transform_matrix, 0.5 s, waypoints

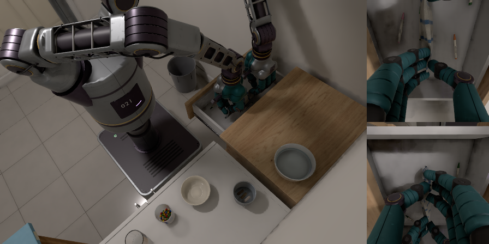R 432 392 84, -1 1 -100, -100 0 1, 0, tips 0 -9 231, 37 2 232, 0 19 239, -37 1 233. L 436 582 84, 0 0 -100, -100 0 0, 0, tips 0 14 231, 37 -6 233, 0 -14 236, -37 -7 232. Camera 924 -135 1220, -46 22 -86, 65 74 -15
right matrix: 0.001 -1.000 -0.008 0.432 -1.000 -0.001 0.014 0.392 -0.014 0.008 -1.000 0.084; gripper: 0.000; thumb: 0.000 -0.009 0.231; index: 0.037 0.002 0.232; middle: 0.000 0.019 0.239; ring: -0.037 0.001 0.233
left matrix: 0.001 -1.000 0.000 0.436 -1.000 -0.001 0.004 0.582 -0.004 0.000 -1.000 0.084; gripper: 0.000; thumb: 0.000 0.014 0.231; index: 0.037 -0.006 0.233; middle: 0.000 -0.014 0.236; ring: -0.037 -0.007 0.232

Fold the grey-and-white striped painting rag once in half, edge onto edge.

right matrix: 0.003 -0.996 0.088 0.439 -1.000 -0.001 0.017 0.392 -0.017 -0.088 -0.996 0.084; thumb: 0.000 0.000 0.227; middle: 0.000 0.000 0.232; ring: -0.037 0.001 0.232
left matrix: 0.001 -0.995 0.096 0.441 -1.000 -0.001 0.007 0.581 -0.007 -0.096 -0.995 0.085; thumb: 0.000 0.007 0.227; middle: 0.000 -0.006 0.232; ring: -0.037 -0.007 0.233
